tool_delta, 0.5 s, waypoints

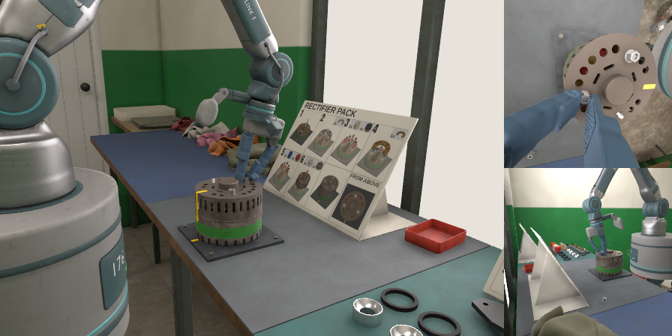R -22 268 878, -25 97 -7, -93 -26 -25, 11. Camera 399, 0 27 96, 100 0 0

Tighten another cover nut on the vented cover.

R499498500500491533497
